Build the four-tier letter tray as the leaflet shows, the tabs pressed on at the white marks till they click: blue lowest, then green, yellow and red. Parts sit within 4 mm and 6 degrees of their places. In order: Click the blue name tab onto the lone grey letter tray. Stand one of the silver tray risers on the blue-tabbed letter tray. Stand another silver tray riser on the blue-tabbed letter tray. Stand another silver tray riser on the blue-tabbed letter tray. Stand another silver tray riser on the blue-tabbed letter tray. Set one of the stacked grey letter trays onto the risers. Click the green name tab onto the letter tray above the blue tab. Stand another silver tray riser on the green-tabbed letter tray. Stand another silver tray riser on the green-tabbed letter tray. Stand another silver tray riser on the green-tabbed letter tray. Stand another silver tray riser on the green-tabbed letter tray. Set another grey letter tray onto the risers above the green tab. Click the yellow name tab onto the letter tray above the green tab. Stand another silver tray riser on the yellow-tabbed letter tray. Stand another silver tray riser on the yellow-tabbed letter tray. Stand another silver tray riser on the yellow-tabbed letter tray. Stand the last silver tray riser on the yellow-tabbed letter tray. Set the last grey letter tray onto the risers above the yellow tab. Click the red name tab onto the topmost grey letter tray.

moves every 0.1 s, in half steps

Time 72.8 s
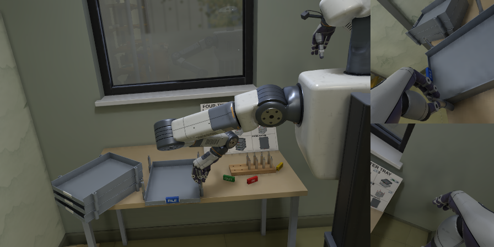C521 R641557565500600500515500599096t515488623i521606624m504606625r487607622l472604602e692560505 L502674512492600495598509517004t515462624i524444625m506442626r490457556l478458551e477598465

Lt500498500i500501500m500502500
Lt500501500i500499500m500499500
Lt500503500i500496500m500496500
Lt500506500i500494500m500494500
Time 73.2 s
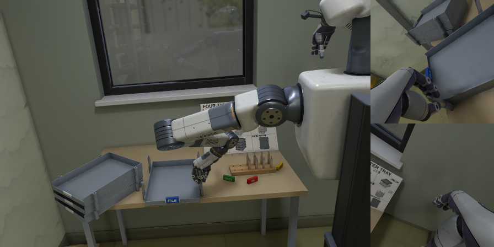C521 R641557565500600500515500599096t515488623i521606624m504606625r487607622l472604602e692560505 L502674512492600495598509516007t516463625i524443625m507441626r490457556l478458551e477598465

L499496502t500510499i500490500m500491499r500502503l500501501
L499474506502502501500t500507499i500493500m500495499r500502506l501502505
L498448514501508503500i500497500m500499500r500501504l500502504
L496428536500524509500t500501500r500500502
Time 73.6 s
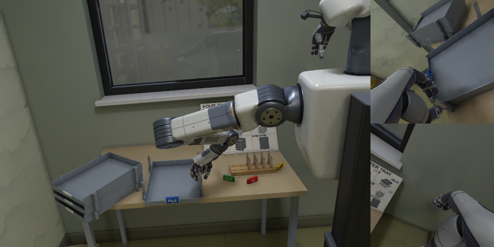C521 R641557565500600500515500599096t515488623i521606624m504606625r487607622l472604602e692560505 L502669513491600496599509514024t515472624i524434625m507433625r490459561l479460555e476596465

L496422560499540515500r500500502l501502503
L493424576502552519500l501501503
L492432583504556520500r500500502
L490444583506556520500r500500502
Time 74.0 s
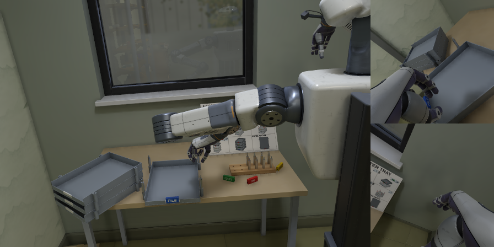C521 R641557565500600500515500599096t515488623i521606624m504606625r487607622l472604602e692560505 L500654527479598502596521483023t515473624i524434625m507434626r490459563l479462558e475592467

L492458578509554519500r500500502l500500501
L494480555507538514500r500500502l500500501
L496498527504520506500
L498506510502508501500l500499501
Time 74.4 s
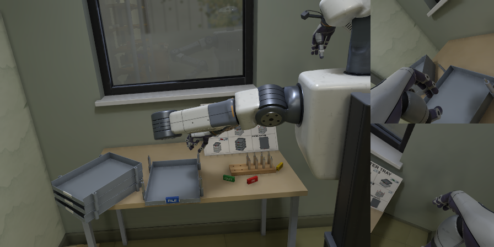C521 R641557565500600500515500599096t515488623i521606624m504606625r487607622l472604602e692560505 L499649538472595511586530459023t515473624i524434625m507434626r490459565l479462559e475590468

hold
hold
L501500498
hold
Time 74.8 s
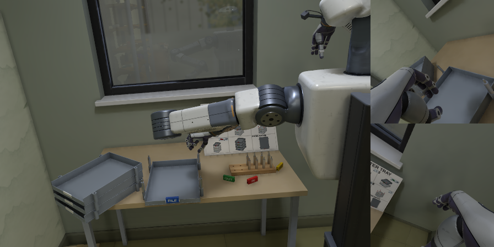C521 R641557565500600500515500599096t515488623i521606624m504606625r487607622l472604602e692560505 L498649539472595512585531458023t515473624i524434625m507434626r490459566l479461560e475590467

B500500504
B500500515
B500500530
B500500546
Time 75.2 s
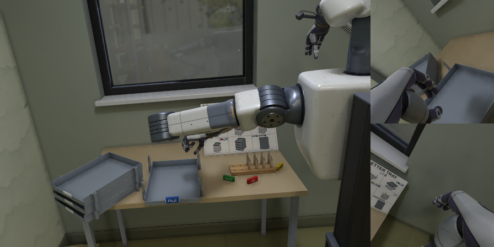C521 R633557567500600500509500600096t515488623i521606624m504606625r487607622l472604602e688560509 L492649532471595511588531463023t515473624i524434625m507434626r490459566l479461560e473590461

B500500558
B500499567
B500499571
B500501571
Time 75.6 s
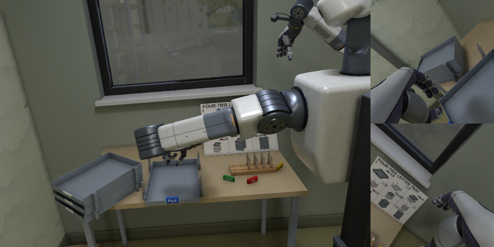C521 R602557569500600500489500599096t515488623i521606624m504606625r487607622l472604602e669560522 L471649507470595505593531481023t515473624i524434625m507434626r490459566l479461560e467590435

B500501565
B500499557
B500499545
B500501531
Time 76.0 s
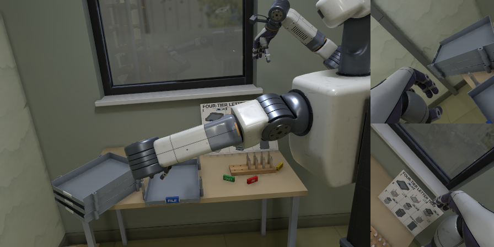C521 R578557566500600500473500596096t515488623i521606624m504606625r487607622l472604602e650560531 L458649484470595500595530496023t515473624i524434625m507434626r490459566l479461560e465590411

B500501515
hold
hold
hold
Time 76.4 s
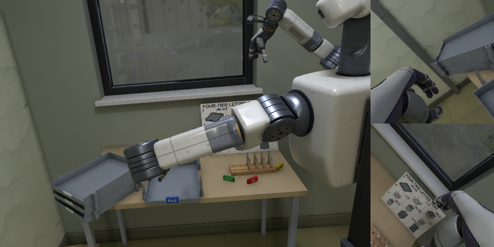C521 R575557565500600500472500596096t515488623i521606624m504606625r487607622l472604602e646560532 L457649482470595500595530497023t515473624i524434625m507434626r490459566l479461560e465590407

hold
hold
hold
Lt499502501i500496501m500499500r500501501
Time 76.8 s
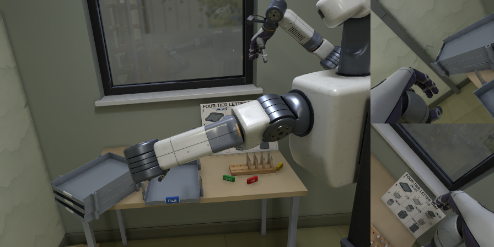C521 R575557565500600500472500596096t515488623i521606624m504606625r487607622l472604602e646560532 L457649482469595499595530497024t515473624i524434625m507434626r490459566l479461560e465590407

Lt499513503i500485503m500490502r500502510l500500502
Lt500526501i498470501m499478502r498493535l502503519
Lt500532498i497468498m498473501r497460553l498483543
Lt500527496i497479497m498473498r496442544l493447543
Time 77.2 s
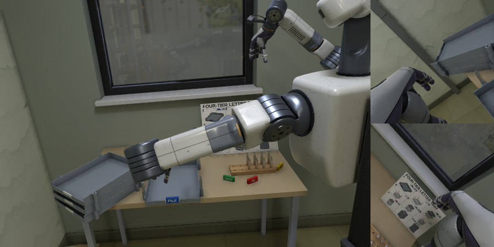C521 R576557565500600500472500596096t515488623i521606624m504606625r487607622l472604602e646560532 L457649482469595499595531497081t515502625i522401626m505409628r487439615l478455595e465590407

Lt500516497i499489497m498481498r499443518l490437522
Lm499489498r501473501l495459501
Lr501486497l500484495
Ll501492496
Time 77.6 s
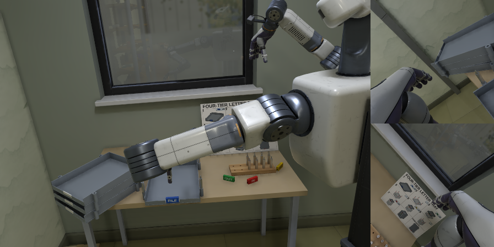C521 R576557565500600500472500596096t515488623i521606624m504606625r487607622l472604602e646560532 L457649482469595499595531497096t515512623i521395624m504394625r487395622l472401605e465590407

Lm500499500
Lr500499500
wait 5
L494492502500502500500t500491502i500506502m500505500r500505500l500504502
L484486509500506503500t500483502i500517502m500512500r500512500l501510505
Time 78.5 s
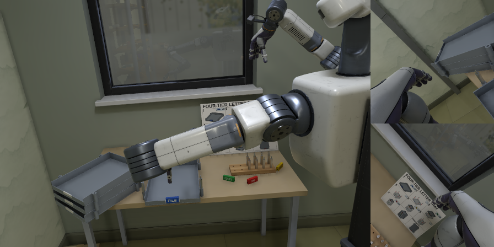C521 R576557565500600500472500596096t515488623i521606624m504606625r487607622l472604602e646560532 L457649482469595500595530497096t515511623i521396625m504395625r488394622l472398604e465590407

L455486525501516507500i500515501m500512500r500512500l500510505
L428494539502526509500t500489500i500510500m500512500r500512500l500511503
L409502547503534510500t500491499i500508499m500512500r500512500l500511502
L405510549505536512500t500490500i500510500m500512500r500512500l500514501
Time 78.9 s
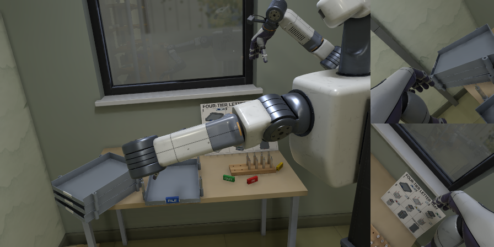C521 R576557565500600500472500596096t515488623i521606624m504606625r487607622l472604602e646560532 L444647489465594505592535483066t515493625i521413626m504411626r488411622l472414609e465586405

L403514550506536513500t500489500i500510500m500512500r500512500l500512500
L406516550506534513500t500489500i500512500m500512500r500512500l500511500
L406516550506536513500t500491500i500512500m500512500r500512500l500511500
L408518549507536512500t500491500i500513500m500512500r500512500l500505500
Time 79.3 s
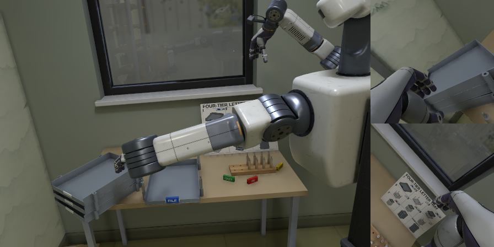C521 R576557565500600500472500596096t515488623i521606624m504606625r487607622l472604602e646560532 L427650498460590516583543465041t515481625i521426626m504425626r488425622l472427609e465586405

L408524546509534511500t500490500i500506500m500506500r500505500l500505500
L415532542508530509500t500496500i500505500m500506500r500505500
L442540530506522508500t500496500r500503500
L469540516504512505500t500497499i500504499m500502499r500503500
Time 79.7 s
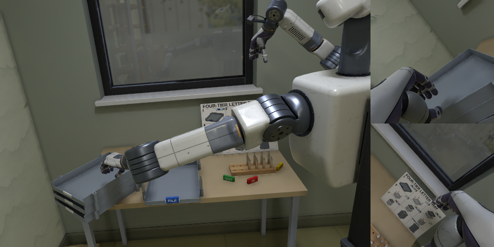C521 R575557565500600500472500596096t515488623i521606624m504606625r487607622l472604602e646560532 L408656508459586529570550449022t515472625i521436626m504435626r488435622l472434609e466592409

L490528506t501492498i500505499m500502499
Lt500499500i500499500m500501500
Li500498500
hold
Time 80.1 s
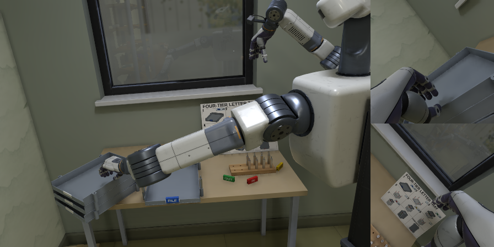C521 R576557565500600500472500596096t515488623i521606624m504606625r487607622l472604602e646560532 L407659509459586531568551448017t515469624i521438625m504437625r488436622l472434609e467595410

Lt500501500
hold
hold
L501500502
hold
hold
L498500501
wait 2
L508500504
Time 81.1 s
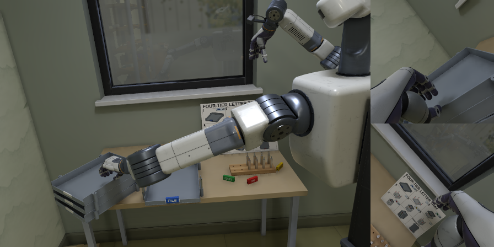C521 R576557565500600500472500596096t515488623i521606624m504606625r487607622l472604602e646560532 L407659509459586531568551448018t515470624i521437625m504437625r488436622l472434609e467596410

L512504505
L512524505
L505546503e507524515
L501556502
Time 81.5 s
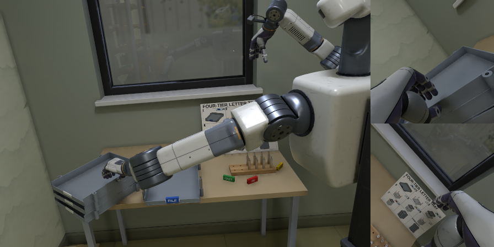C521 R576557565500600500472500596096t515488623i521606624m504606625r487607622l472604602e646560532 L409664510459586531568551448018t515470624i521437625m504437625r488436622l472434609e467598412

L498550501
L502532499
hold
L499500498
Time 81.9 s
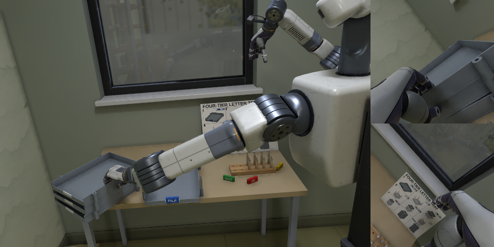C521 R575557565500600500472500596096t515488623i521606624m504606625r487607622l472604602e646560532 L409671510459586531568551448018t515470624i521437625m504437625r488436622l472434609e469602414

hold
Lt500496500i500504500m500505500r500505500l500506500
hold
Lt500496500i500504500m500505500r500505500l500506500
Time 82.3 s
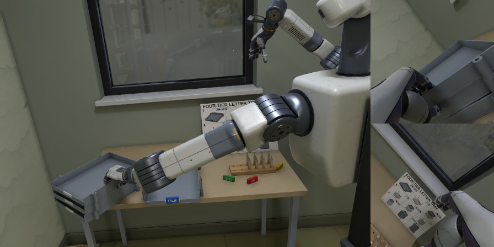C521 R576557565500600500472500596096t515488623i521606624m504606625r487607622l472604602e646560532 L409671510459586531568551448012t515467624i521440625m504441626r488440622l472438610e469603414

Lt500496500i500504500m500505500r500505500l501501500
Lt500496500i500504500m500505500r500505500
Lt500501500i500505500m500506500r500505500
Li500505500r500505500
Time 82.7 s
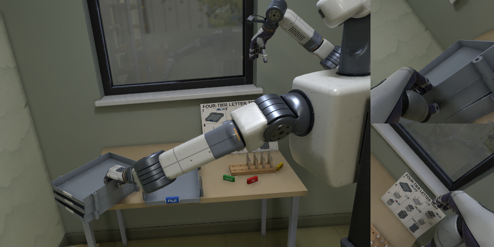C521 R576557565500600500472500596096t515488623i521606624m504606625r487607622l472604602e646560532 L409671510459586531568551448005t515465625i521444626m504446626r487445622l472438610e469603414

Lt500494498i499502499m500501499r500505500l500502499
Lt501483495i499506497m500502498
Lt503474490i499510495m500505497r500503498
Lt503473489i499510496m501506497r501505498l500501500
Lm501507496r501506497l501502500
hold
Lt503476490l501503499
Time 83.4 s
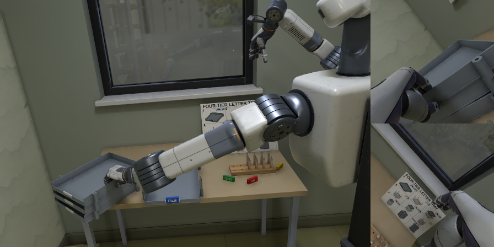C521 R576557565500600500472500596096t515488623i521606624m504606625r487607622l472604602e646560532 L409671510459586531568551448000t515462624i520447624m504448625r487447622l473439609e469602414

L500492500m500506497
L500484500503498500500
L497470500
L497458500t503475489l500501500
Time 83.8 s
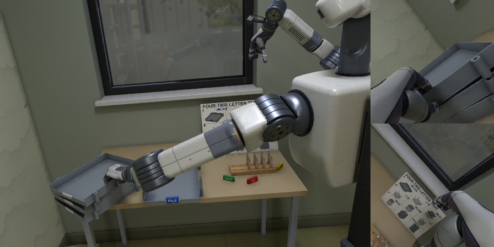C521 R575557565500600500472500596096t515488623i521606624m504606625r487607622l472604602e646560532 L409669510460586531569550448000t515463624i520446625m504449625r487449622l473441609e468601413

L500452500
L503452500i500513495r501503499l500499500
L503468500
hold
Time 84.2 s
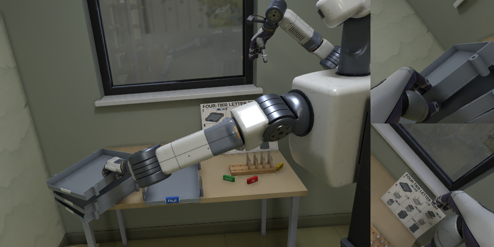C521 R575557565500600500472500596096t515488623i521606624m504606625r487607622l472604602e646560532 L409661510460586531569550449000t516462624i521445625m504449625r488449622l473441609e467596411

L500496500501500504500
hold
L502496499504500505500
hold
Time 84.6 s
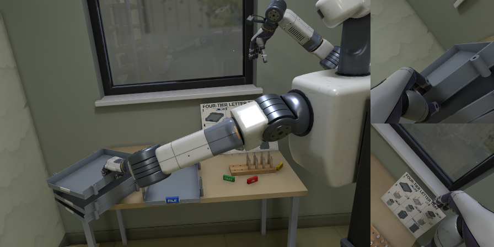C521 R575557565500600500472500596096t515488623i521606624m504606625r487607622l472604602e646560532 L409661510459586531569551449000t516462624i521445625m504449625r488449622l473441609e467596411

hold
Lt501476489i499512495m500505497r501505498
hold
L504494502
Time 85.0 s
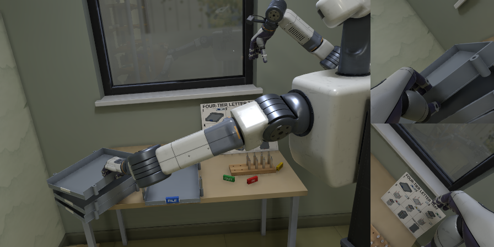C521 R575557565500600500472500596096t515488623i521606624m504606625r487607622l472604602e646560532 L409661510459586531569551449000t516462624i520446625m504449625r488449622l473441609e467596410

L515476506501498504500
L532458510501496504500m501504498r500504498
L558460519504490505500
L582476526504486505500
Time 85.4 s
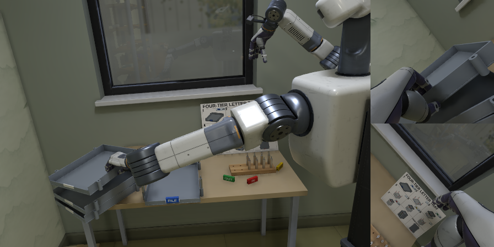C521 R575557565500600500472500596096t515488623i521606624m504606625r487607622l472604602e646560532 L414655512458585530570552451000t516462624i520445624m504449625r487450622l473441609e466594410

L597492531502486506500e506526526
L595496532502486506500
L596498534504486507500
L598498533504484507500
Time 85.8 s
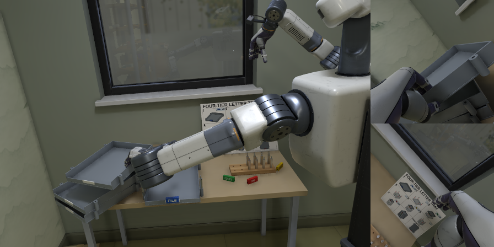C521 R575557565500600500472500596096t515488623i521606624m504606625r487607622l472604602e646560532 L433655518453584526574554459000t516462624i520445625m504449625r487450622l473441609e468601416

L598496533502484506500
L598496533502484506500e529552559
L597498531501484507500
L595498532501484507500
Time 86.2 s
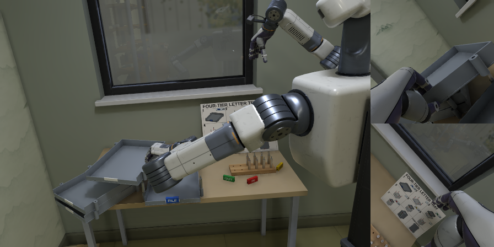C521 R575557565500600500472500596096t515488623i521606624m504606625r487607622l472604602e646560532 L450655524449583522576556467000t516462624i520445625m504449625r487450622l473441609e474612427

L598500533502486506500
L598498533502486506500t500476490m500504498r501505497e550546573
L597498531501484507500e555542574
L594498531501484507500e560538578
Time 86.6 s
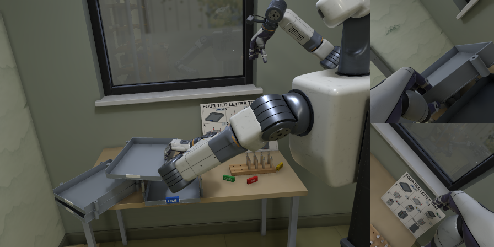C521 R575557565500600500472500596096t515488623i521606624m504606625r487607622l472604602e646560532 L471655531445582516578558477001t515463624i520445625m504449625r487450622l473441609e484622441

L597500531501484507500e566534575
L595500532501486507500e570528574
L595504532501486507500e576524572
L591512531501486507500e587532560
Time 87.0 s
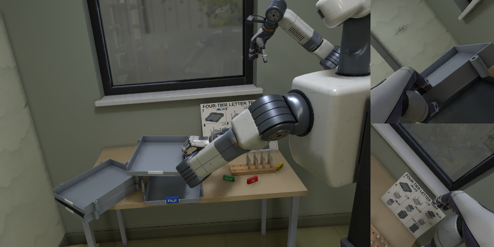C521 R575557565500600500472500596096t515488623i521606624m504606625r487607622l472604602e646560532 L490655537441580510579560485000t515463624i520445624m504449625r487450621l473441609e498628456

L566526520501490504500e580538532
L539534509501494504500e563536510
L513524503e533522499
L503508500
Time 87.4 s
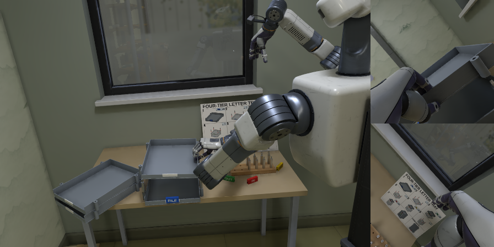C521 R576557566500600500472500596096t515488623i521606624m504606625r487607622l472604602e646560532 L500661540440579507579561489001t515463624i520445625m504449625r487450621l473441609e510634460

hold
L502498499498500504500
hold
Lm501503499r501504498
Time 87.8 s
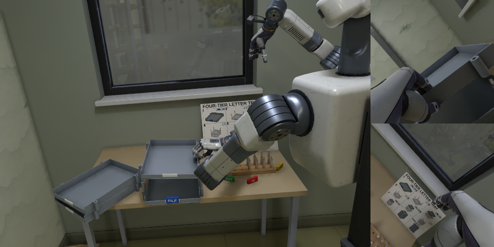C521 R576557565500600500472500596096t515488623i521606624m504606625r487607622l472604602e646560532 L500661540439579507579561489001t515463624i520445625m504449625r487450621l473441609e511634460

hold
L501500502502500506500
L501504502e512510495
L503508500e515514493
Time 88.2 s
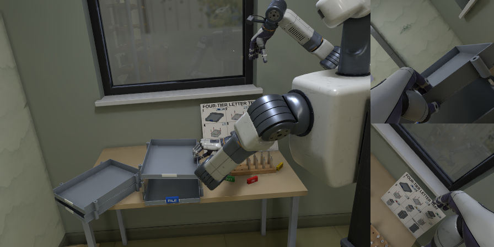C521 R575557565500600500472500596096t515488623i521606624m504606625r487607622l472604602e646560532 L500662540439579507578562489001t515463624i520445624m504449625r487449622l473441609e511635460

L502510499e512512493
L502510499e509508495
L502510499e509506495
L502510499501500504500e509508495
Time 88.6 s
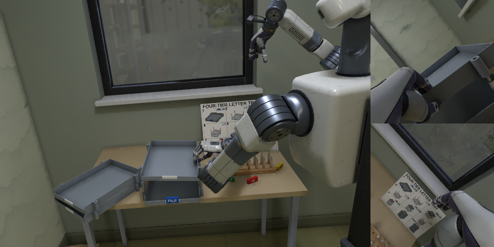C521 R575557565500600500472500596096t515488623i521606624m504606625r487607622l472604602e646560532 L500664540439579507578562489001t515463624i520445625m504449625r487449622l473441609e514637459

L502510499e510508494
L502510499e512508495
L502510499e512508495
L500508500e512508495
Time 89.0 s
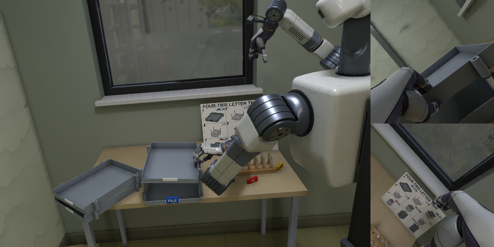C521 R575557565500600500472500596096t515488623i521606624m504606625r487607622l472604602e646560532 L500667540438578507578562490001t515463624i520445625m504449625r487449622l473441609e516639458

L502506499
hold
hold
L500498500
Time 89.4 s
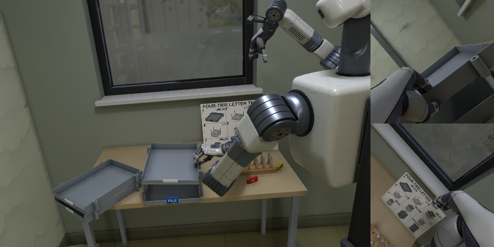C521 R576557565500600500472500596096t515488623i521606624m504606625r487607622l472604602e646560532 L500668540438578507578562490001t515463624i520445625m504449625r487449622l473441609e517640457

hold
hold
L498498501501498504500
L498500501501496504500e513506500
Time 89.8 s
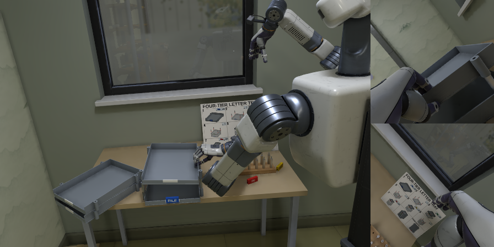C521 R576557565500600500472500596096t515488623i521606624m504606625r487607622l472604602e646560532 L500668540438578507578562490001t515463624i520445625m504449625r487449622l473441609e517640457

L498500501500498503500e516508497
L500500500498500501500e513508494
L499498498500500500500
L499498498500500497500
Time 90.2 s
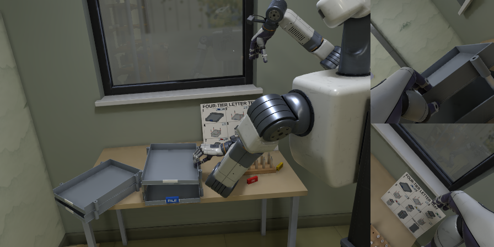C521 R576557565500600500472500596096t515488623i521606624m504606625r487607622l472604602e646560532 L500668540439579507579561491001t515462624i520445625m504449625r487449622l473441609e519641457

L497500500500500494500
L497500500500500494500
hold
hold
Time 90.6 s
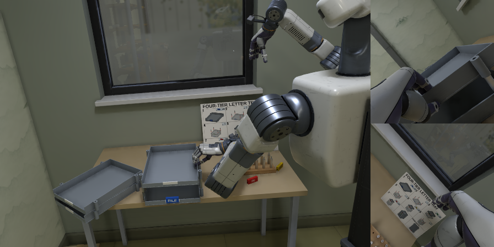C521 R576557565500600500472500596096t515488623i521606624m504606625r487607622l472604602e646560532 L499668540444582507582557491001t515462624i520445625m504449625r487449622l473441609e519641456

Lr501506497
hold
L500500500500500500500t500480492i500511496m500503498r501505497
Lt500491497i500504498m500501499r501502499
L500502500498500501500t500501500i500499500m500499500r500499500l500499500
